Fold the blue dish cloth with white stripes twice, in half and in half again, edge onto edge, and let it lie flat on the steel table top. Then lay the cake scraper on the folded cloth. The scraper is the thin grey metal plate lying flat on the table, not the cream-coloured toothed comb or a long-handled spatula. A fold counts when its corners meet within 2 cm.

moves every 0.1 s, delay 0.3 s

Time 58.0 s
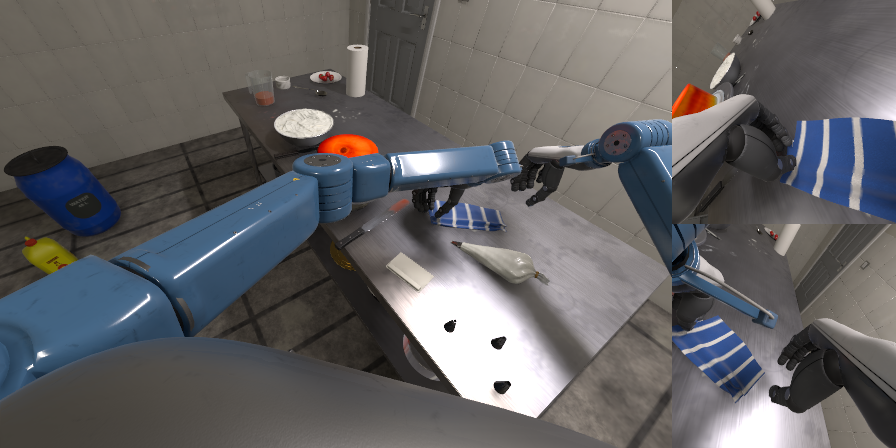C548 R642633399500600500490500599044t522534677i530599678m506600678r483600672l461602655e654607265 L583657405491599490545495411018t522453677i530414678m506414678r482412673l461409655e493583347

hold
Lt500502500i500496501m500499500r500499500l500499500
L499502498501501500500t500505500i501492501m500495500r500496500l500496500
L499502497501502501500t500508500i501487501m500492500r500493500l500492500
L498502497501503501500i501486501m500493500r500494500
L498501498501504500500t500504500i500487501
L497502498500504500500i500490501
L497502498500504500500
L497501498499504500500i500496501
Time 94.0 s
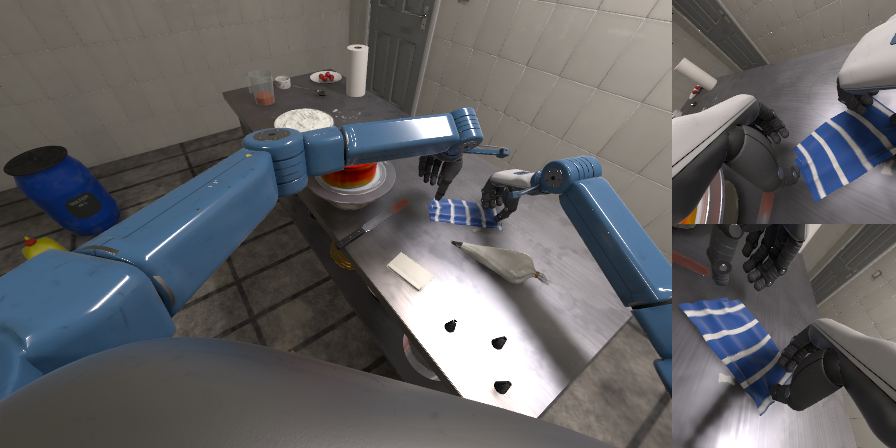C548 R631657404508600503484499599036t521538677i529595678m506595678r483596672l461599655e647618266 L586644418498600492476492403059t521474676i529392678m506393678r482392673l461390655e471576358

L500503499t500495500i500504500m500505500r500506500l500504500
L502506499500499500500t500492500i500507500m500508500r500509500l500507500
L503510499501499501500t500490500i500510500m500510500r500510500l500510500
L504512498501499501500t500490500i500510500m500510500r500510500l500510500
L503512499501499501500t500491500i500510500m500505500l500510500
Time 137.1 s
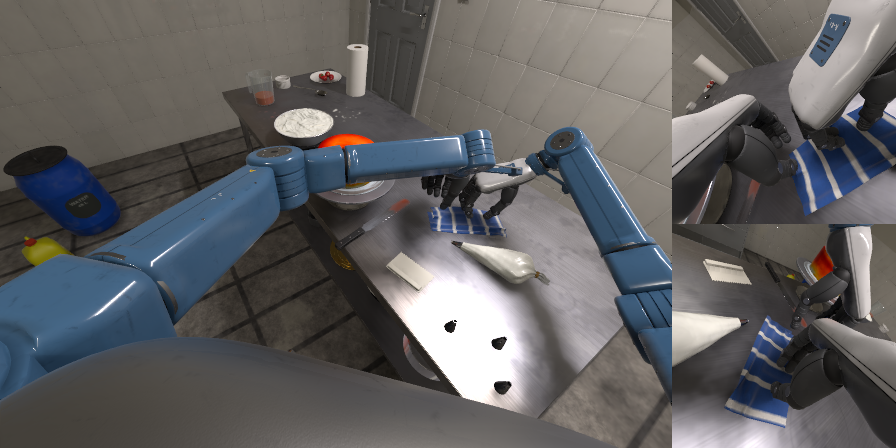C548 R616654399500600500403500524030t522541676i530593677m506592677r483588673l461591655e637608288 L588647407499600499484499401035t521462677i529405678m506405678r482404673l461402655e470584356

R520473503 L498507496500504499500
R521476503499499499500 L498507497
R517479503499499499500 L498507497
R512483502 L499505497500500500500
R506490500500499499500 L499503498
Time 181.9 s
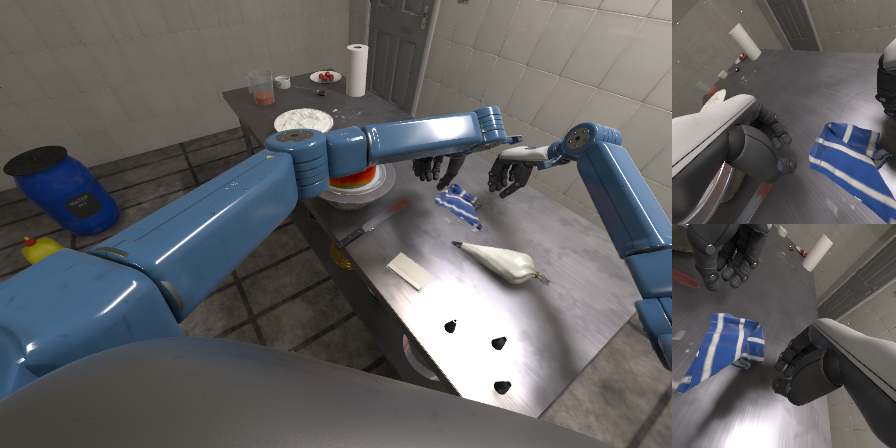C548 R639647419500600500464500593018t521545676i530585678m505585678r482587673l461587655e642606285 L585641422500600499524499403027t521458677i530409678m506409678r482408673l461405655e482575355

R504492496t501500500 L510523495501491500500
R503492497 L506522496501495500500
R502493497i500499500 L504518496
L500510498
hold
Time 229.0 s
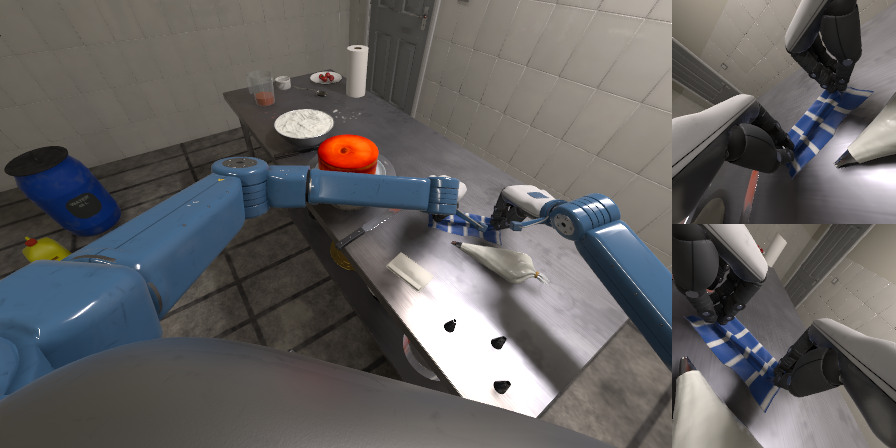C548 R626652388505598521499479598000t520557677i529573679m505570677r482570673l461573655e654622241 L584654396505597522443521421000t521442677i530425680m506430678r482430672l461427655e450591359

R497490496496501501500 L500490504495501501500
R497498489497500500500 L501492502496500500500
R496507485 L499501497498500500500
R496511485 L498508493499500500500
R496513486 L497512491
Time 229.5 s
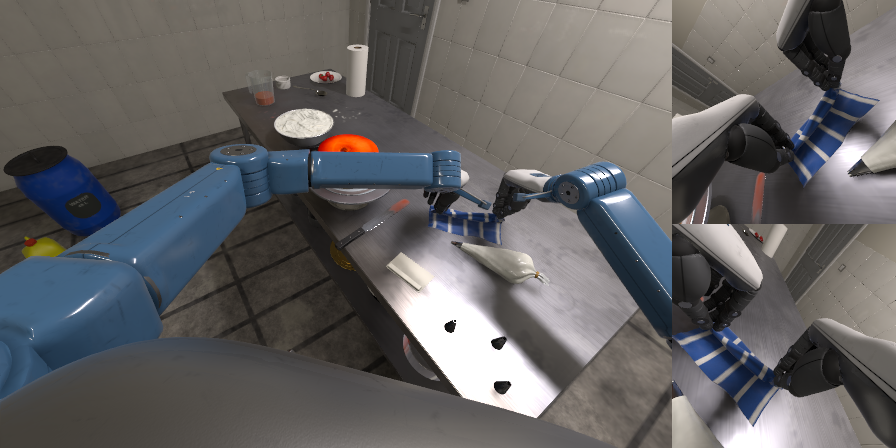C548 R626645391503599511503489599000t520557677i529573679m505570677r482570673l461573655e653618251 L585648399503599512440512421000t521442677i530425680m506430678r482430672l461427655e451585360

R497514488 L497511493
R497514490 L497511493
R497513491 L497510494
R498507495 L498506496
hold
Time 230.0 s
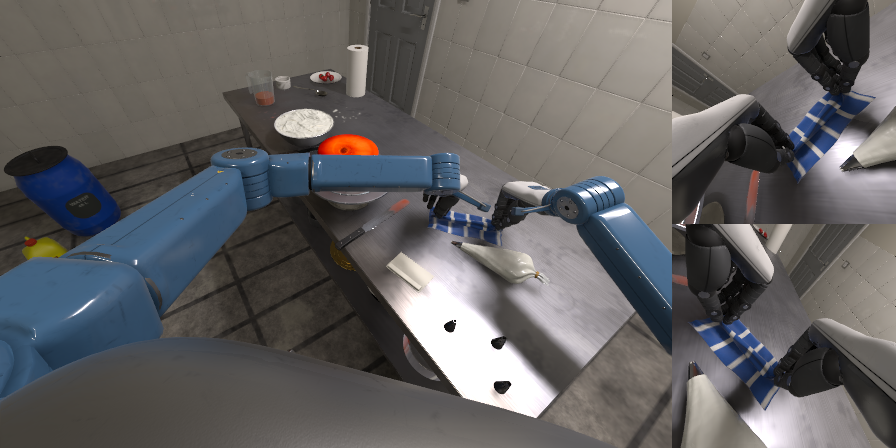C548 R624651384503599510502490599000t520557677i529573679m505570677r482570673l461573655e654620244 L585652397503599510440510420000t521442677i530425680m506430678r482430672l461427655e451588359

hold
hold
Rt503524491i499486495m501496498r500501500l500501500 Lt502477491i499515494m500505497r500498501l500498500
Rt502509495i500498498m501506499r500509500l499508500 Lt501492496i500503498m500495499r500491501l499491501
Rt501492499i501513501m500514500r500519501l499513500 Lt500509499i500490498m500486500r500482501l500483501
R499499499t501486500i501516500m500515500r500513500l500516500 Lt500516500i499485500m500486500r501487499l500487500
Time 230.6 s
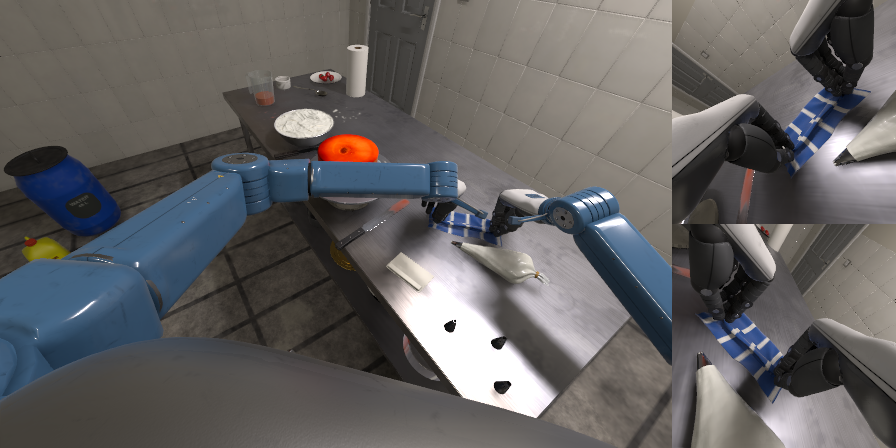C548 R624655382503599510502490599000t520557677i529573679m505570677r482570673l461573655e654621242 L584655395503599510440510420000t521442677i530425680m506430678r482430672l461427655e450590359

Rt500483501i500519500m500514501r500510499 Lt500518501i499485499m500485500r500489499l501492499
Rt500492501i500507499m500507501l501507500 Lt500509501i500494500m500492500l501494499
R499498499t500498500 Lt500502500
Lt500499500
Ri500499500
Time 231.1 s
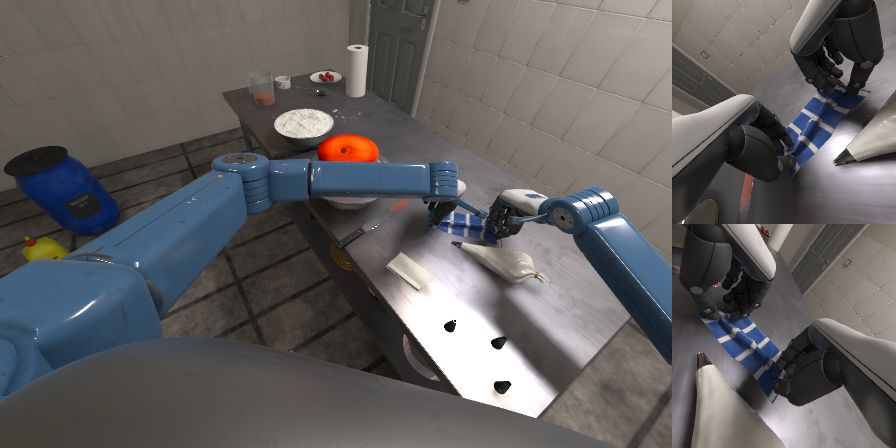C548 R624655382503599510502490599023t521545677i530590679m506588677r482587673l460591655e654621242 L584655395503599510440510420023t522456676i530410679m506413678r483412672l461411655e450590359

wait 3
R499496499 L499496499e503496501
R499491499 L499490499
R499486499 L499485499
R499484499 L498483499
R500484500499500501500 L497483501499499501500
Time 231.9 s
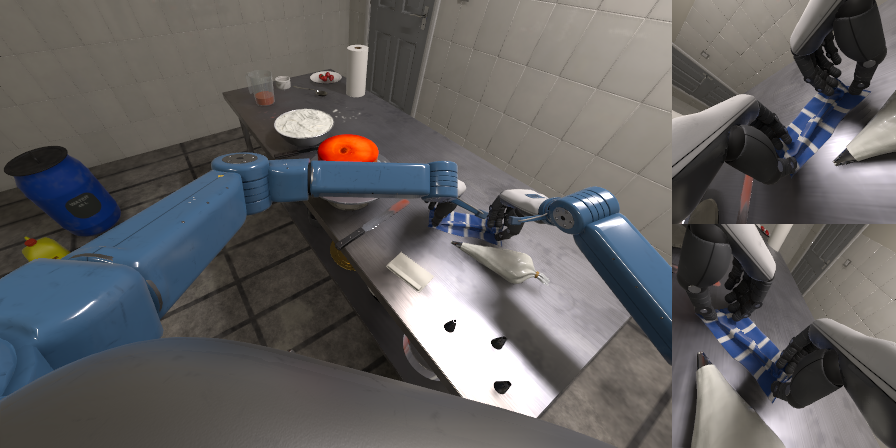C548 R624654382503599510502490599026t521543676i530590678m506590678r482590672l461594655e654621242 L584655395503599510440509420027t521457676i530410678m506409678r482409672l461406655e450589359

R502484502498501501500 L496483505498497501500
R505484504498501501500 L495484507497496501500
R506485505497501501500 L494486508496495501500
R508485506496502501500 L494487509496495501500
R509486506495502501500 L494488509496495501500e506490502
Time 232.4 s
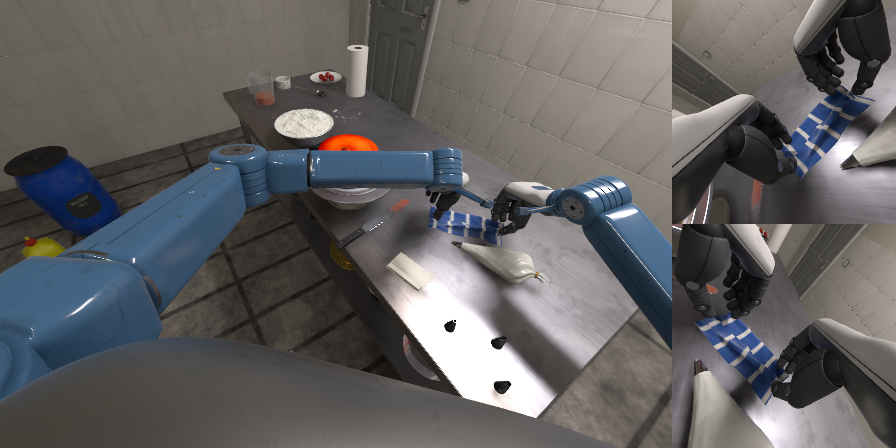C548 R625647382502600509503491600026t521543676i530590678m506590678r482590672l461594655e655618244 L584647396502600509442508419027t521457676i530410678m506409678r482409672l461406655e451585360

R509487506496502501500 L494489508496495501500
R507489505497501501500 L495490507497496500500
R504492502498501500500 L497493504498497500500
R501495500
R499498499
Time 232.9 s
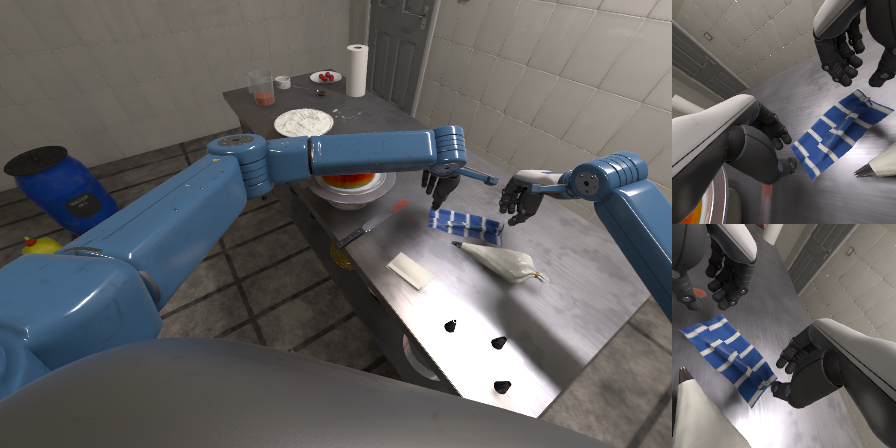C548 R629641385500600502506498600026t521543676i530590678m506590678r482590672l461594655e656614251 L581641401500600501449501414027t521457676i530410678m506409678r482409672l461406655e452580361

hold
R499499500500500500500
hold
hold
hold
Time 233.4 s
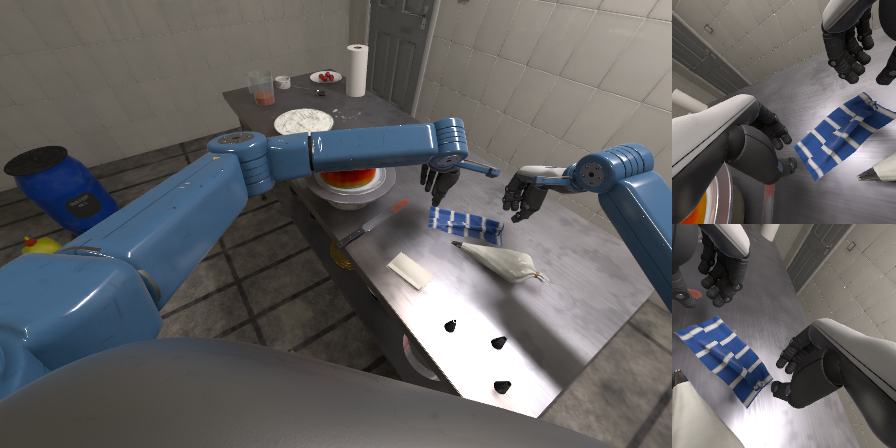C548 R631639386500600500507500600026t521543676i530590678m506590678r482590672l461594655e656613254 L580640402500600499452499412027t521457676i530410678m506409678r482409672l461406655e452580361

L501505502500497500500t500499500i500502500m500502500r500501500l500501500
L504512505499493501500t500496500i500505500m500505500r500504500l500504500
L507518506498490501500t500496500i500506500
L507519507498490501500t500496500m500505500r500504500l500504500
L506521506499491501500t500499500i500501500m499500500r500503500l500503500
L504521505499493500500t500494499i500504499m500502500
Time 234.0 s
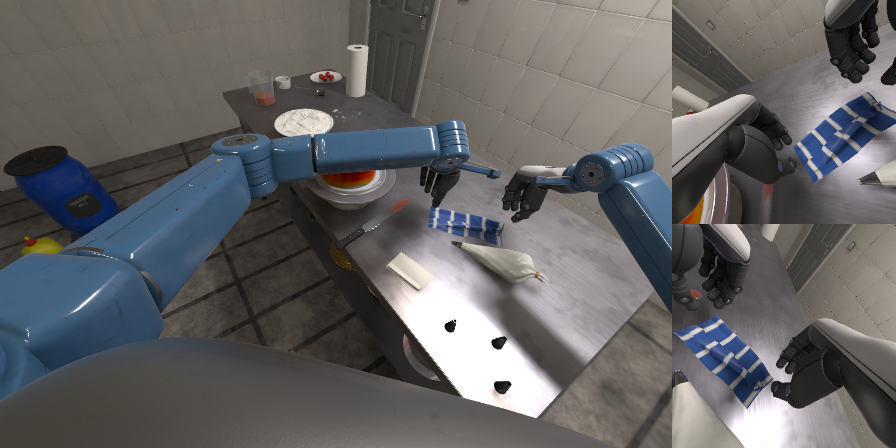C548 R631639386500600500507500600026t521543676i530590678m506590678r482590672l461594655e656613254 L581642403499600499456498410023t521456676i530412678m506412678r482410672l461408655e455581361

L502519501500496500500t499500500i500501500m500501500e513508495
L500515500t500499500i500501500m500501500
L499508499t501493498i500503499m500502499
Lt500500501i500499500m500501500
Lt500502501m500499500
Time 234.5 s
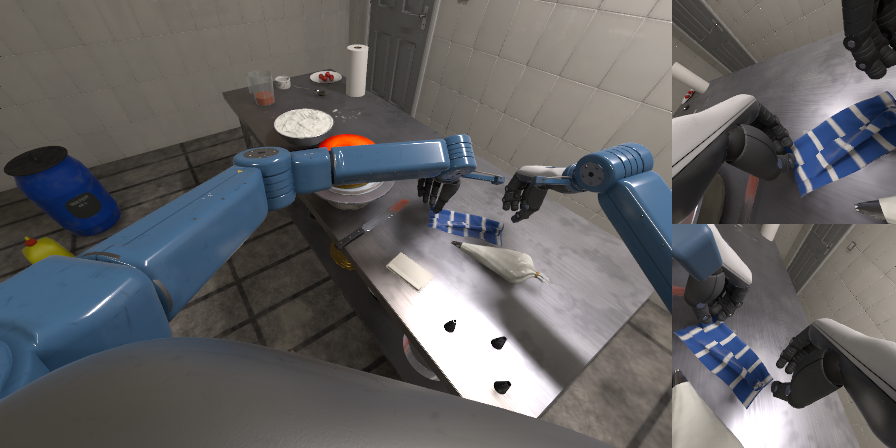C548 R630639386500600500507500600026t521543676i530590678m506590678r482590672l461594655e655613254 L584654406498600494469494405012t521450676i530418678m506416678r482415672l461413655e463586358

hold
Lm500499500
hold
hold
L499500499
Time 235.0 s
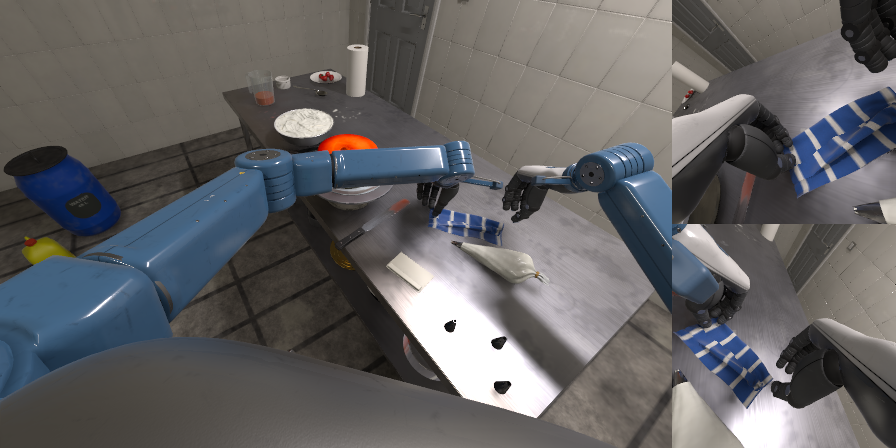C548 R631639386500600500507500600026t521543676i530590678m506590678r482590672l461594655e656613254 L585656406498600495469495405013t522451677i530417678m506416678r482415672l461413655e463587357

L499501499
L499501499
L498501499
L498501499
L499501499
L499501499
hold
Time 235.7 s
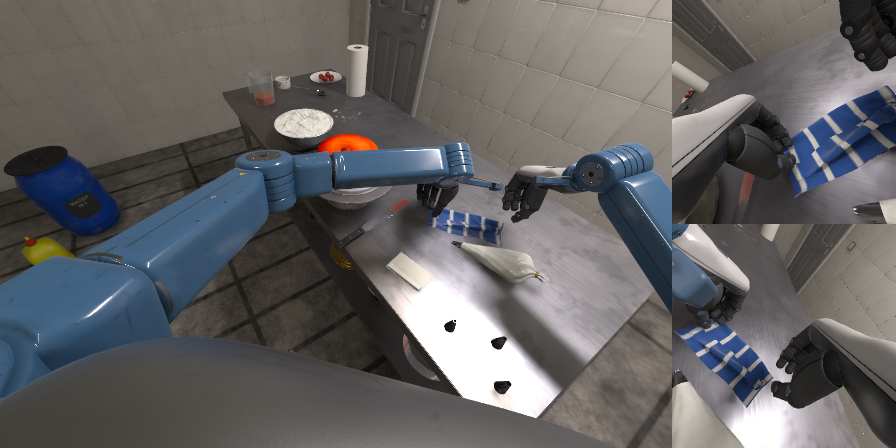C548 R631639386500600500507500600026t521543676i530590678m506590678r482590672l461594655e655613254 L584657406498600496469495405013t521451677i530417678m506416678r482415672l461413655e464587357

Lm500500501
hold
Lt499511500
Lt497523501
Lt495533502
Lt495533500
Lt496525498
Lt497517498
hold
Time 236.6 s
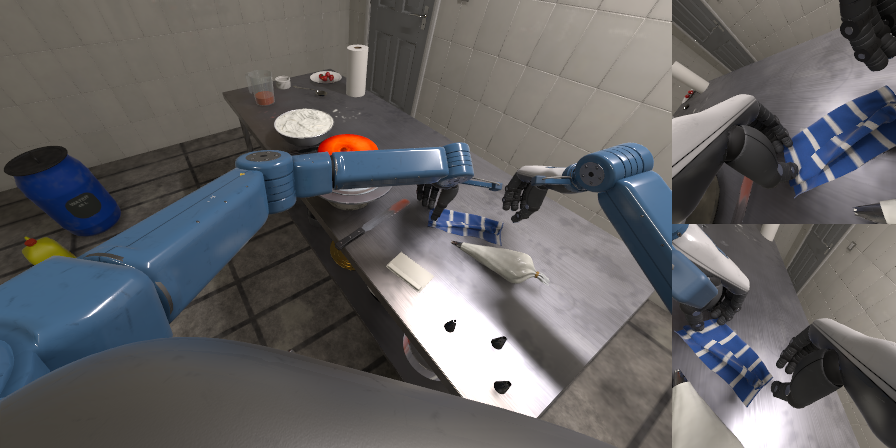C548 R631639386500600500507500600026t521543676i530590678m506590678r482590672l461594655e656613254 L585657406498600496469496405036t518474678i530417678m506417678r482415672l461413655e464587357

hold
hold
hold
hold
R496501501500496500500t500503500i500496500m500496500r500497500l500496500
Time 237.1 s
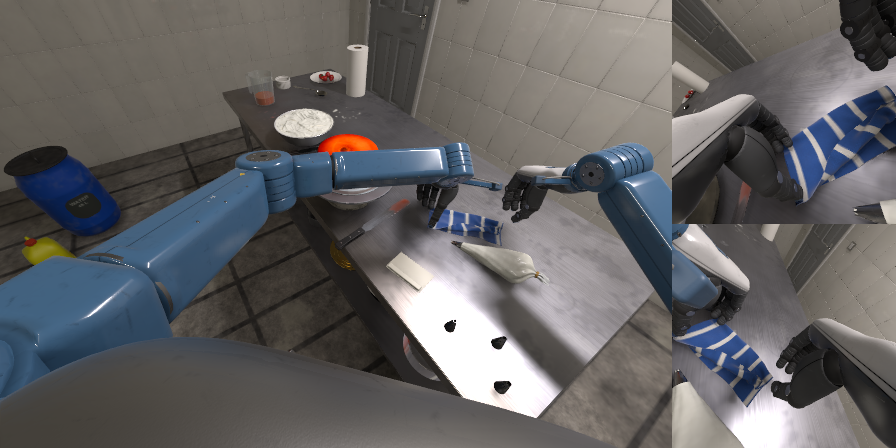C548 R631639386500600500507500600026t521543676i530590678m506590678r482590672l461594655e656613254 L585657406498600496469496405064t514502676i530417678m506417678r482415672l461413655e464587357

R494503504499493501500t500505500i500494500m500495500r500496500l500494500
R492506507498490502500i500494500m500495500r500496500
R491507508499488502500t500501500i500499500m500499500r500497500
R490507508499488501500t500506498i500496498m500498499
R490507508499488501500t500501500i500499500m500499500
R490507508499488502500t500501500i500499500 L498501499
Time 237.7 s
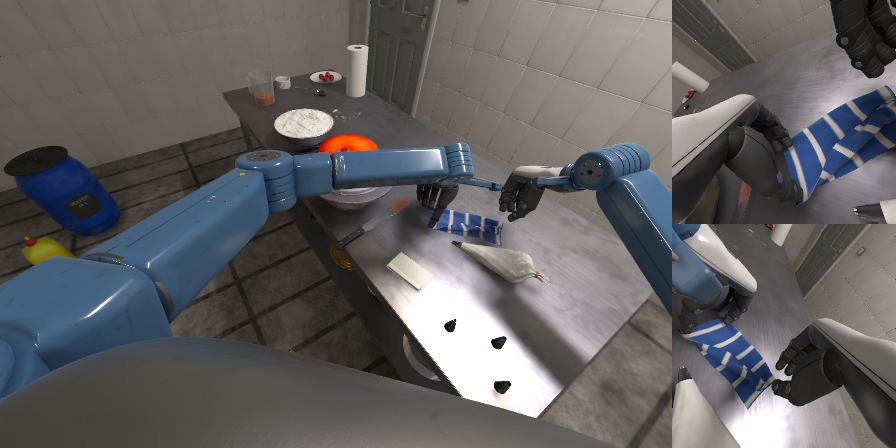C548 R629641388498600498498502600017t522547677i530585678m506586678r482587672l461588655e655613256 L585657406498600496469496405064t513502676i530417678m506417678r482415672l461413655e464587357

R490508508499488502500t501507498i500496499m500498499
R490510507499489502500t501516495i499491497m500495498
R489511507499490501500t500497501i500501500m500500501
R489513505499493501500t500497501i500502500m500500501
R489515503500496501500t499491503i500506502m500502501
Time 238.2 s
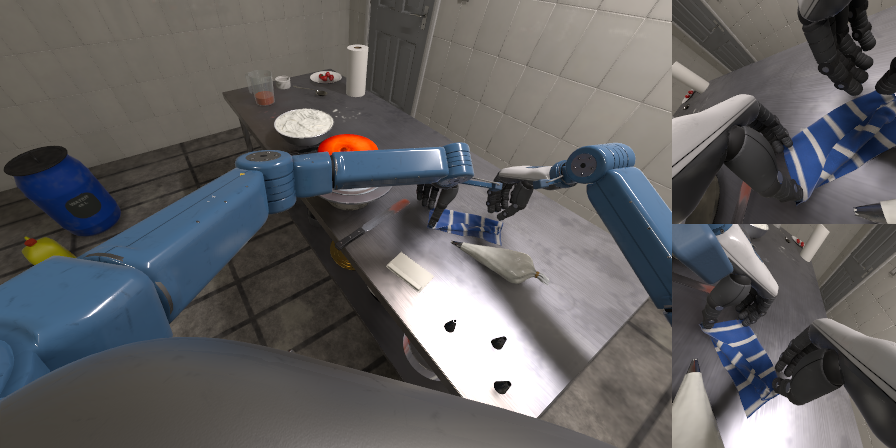C548 R624646392497600495475504597010t522551675i530582677m506584678r482585672l461588655e652613262 L585657406498600496469496405064t513502676i530417678m506417678r482415672l461413655e464587357

R489516501
R491514500500500500500i500502501m500501500
R495507500
hold
hold
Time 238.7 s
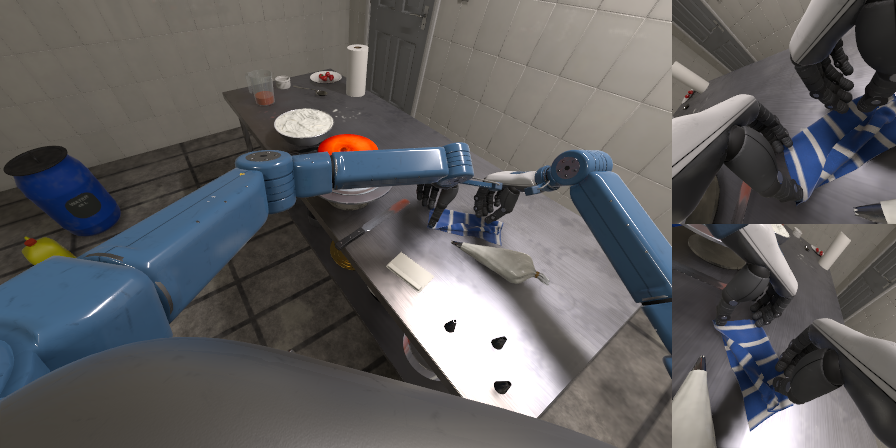C548 R619654395495600493464505593012t521550676i529583678m506583678r482585672l461588655e648616266 L585657406498600496469496405064t513502676i530417678m506417678r482415672l461413655e464587357

hold
R499499499
R499500499
R499501499
R499501499
R499501499
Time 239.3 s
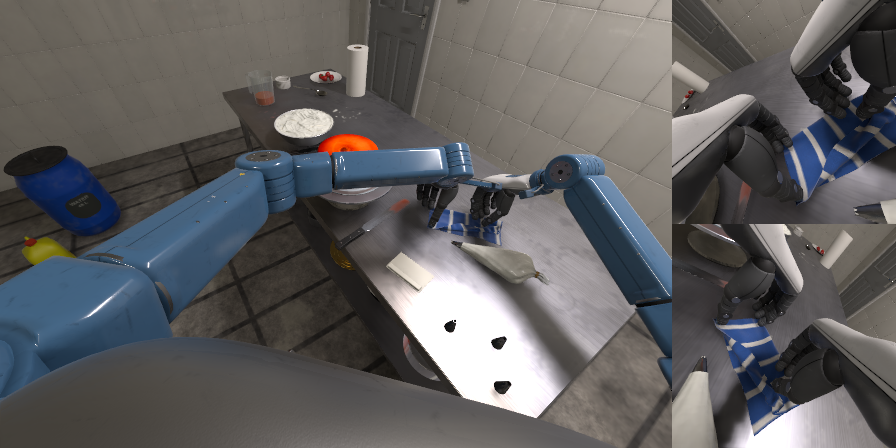C548 R618656395495600492464505593013t521549677i530583678m506583678r482585672l461588655e647617266 L585657406498600496469496405064t513502676i530417678m506417678r482415672l461413655e464587357

R499501499
R499501499
Rm500501501
hold
Rm500502501
hold
Rt499489500
Rt497476501
Rt495465502
Rt495471502
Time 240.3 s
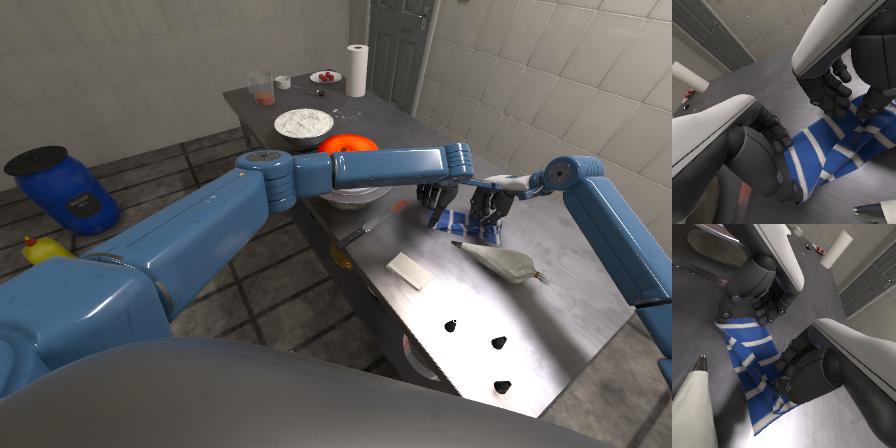C548 R618656395495600493464505593012t521549677i530583678m506583677r482585672l461588655e647617266 L585657406498600496469496405064t513502676i530417678m506417678r482415672l461413655e464587357

Rt496480500
Rt497483499
Rt497484498
Rt497484497
Rt498490497
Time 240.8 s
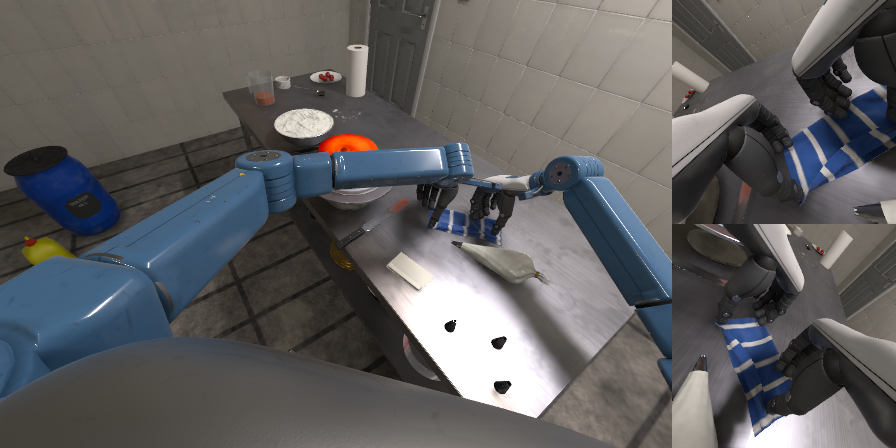C548 R618656395495600493464505593053t515509679i530583678m506583677r482585672l461588655e647617266 L585657406498600496469496405064t513502676i530417678m506417678r482415672l461413655e464587357

hold
hold
hold
hold
L498502498503500499500
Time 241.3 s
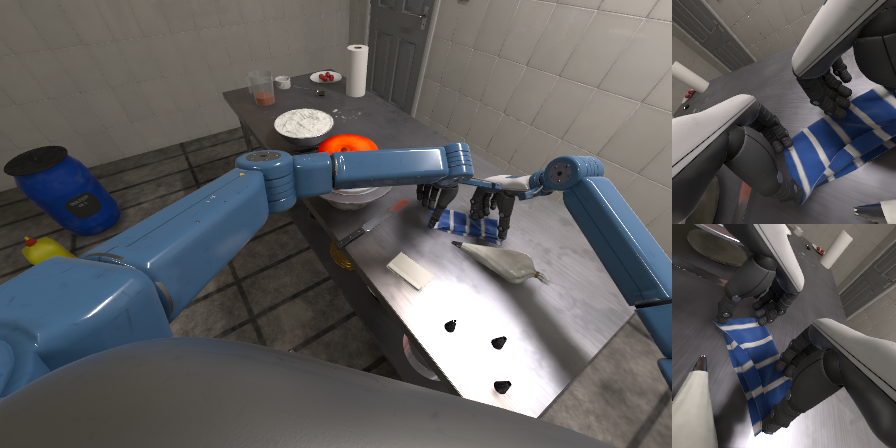C548 R618656395495600493464505593074t511488675i530583678m506583677r482585672l461588655e647617266 L585657406498600496469496405064t513502676i530417678m506417678r482415672l461413655e464587357

L498503497506500498500
hold
hold
R499501499
hold
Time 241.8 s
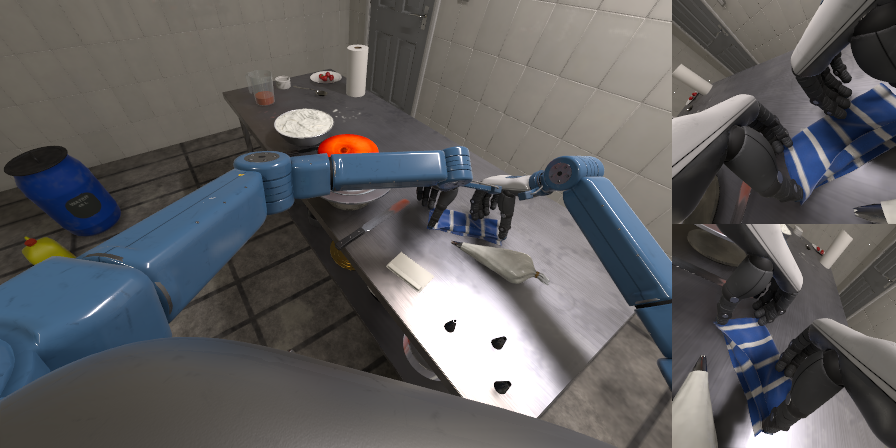C548 R618656395495600493464505593074t511487675i530583678m506583677r482585672l461588655e647617266 L585657406500600500469500405064t513502676i530417678m506417678r482415672l461413655e462588357

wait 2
R499494499t510506502m500501501 L498495499t508499500i500476500m500475500r500477500l500477500
R499487499t510509502 L497488499t508496500
R498481499500501500500t507511501 L495479500t506493500
R496480499500503499500t502510500 L492473500500502500500t501491500m500496500e494487505
R494483500501505498500t501510500 L489472501500505500500t500490500e489485506
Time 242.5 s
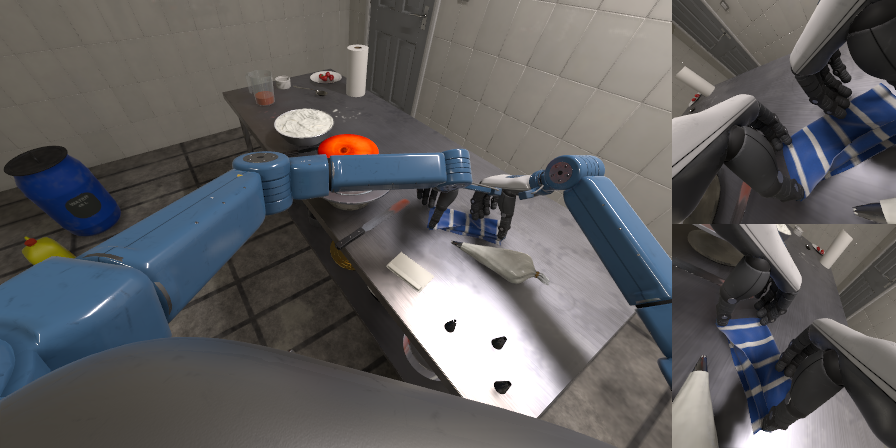C548 R618655395495600493464505593071t517491676i530583678m506584678r482585672l461588655e647617266 L584656406500600501469501405077t518501677i530403678m506402678r482401673l461398655e462588357

R493489500501507498500t500510500 L487474503500508500500t500489500e485487506
R492494500500509498500t500511500 L486478503499510500500t500489500e482490505
R492497500500510498500t500511500 L486480503499511500500t500489500e483490505
R492496501500510498500t500511500 L486481504499511500500t500493500
R492497501500510498500t500511500 L486481503499511500500t500494500
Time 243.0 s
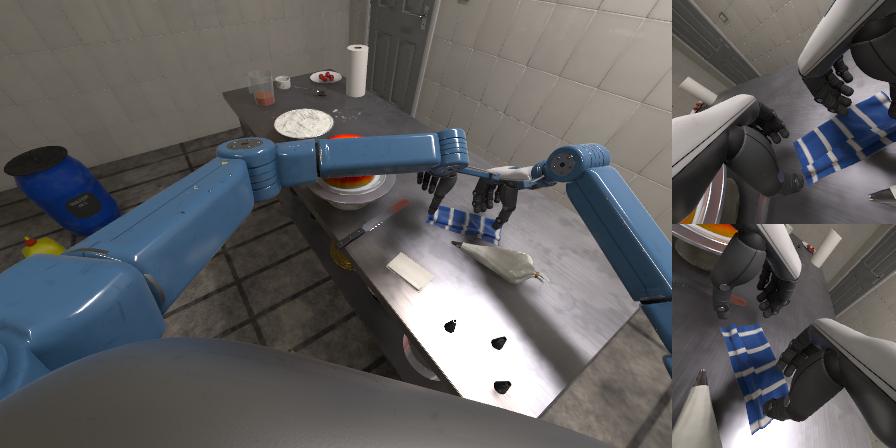C548 R616648395497600494473505596054t521509677i530583678m506584678r482585672l461588655e648615267 L580644407500600502461502408072t521486677i530393678m506393678r482392672l461390655e456582360

R491496501501510498500t500511500 L486482503499511499500t500494500i500503500m500501500
R491497500501509498500t500511500 L486483503499510499500t501484498i500508499m500504499
R492497500500508498500t500510500 L489487502499508500500t500499500i500499500m500499500
R494498500500507498500t500511500 L492490502500505500500m500498500
R496499500t500511500 L496495500500503500500
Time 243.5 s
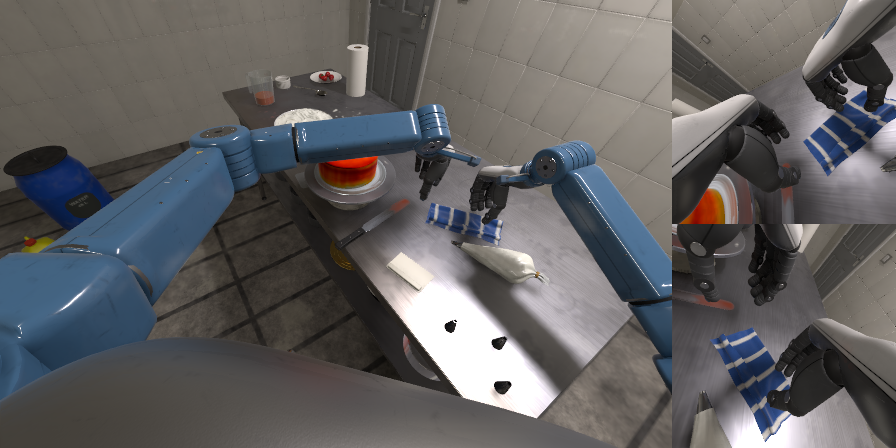C548 R612647396499600495491505599036t521527677i530583678m506584678r482585672l461588655e647617267 L573635409500600501443501418058t521473676i530395678m506394678r482392672l461390655e445577362

Rt500511500
R499498499500500500500t500508500
R499498499t500507500
R498498499500501500500t501512496i500494498m500497498
R497500500500503500500t500502499i500499500m500499499
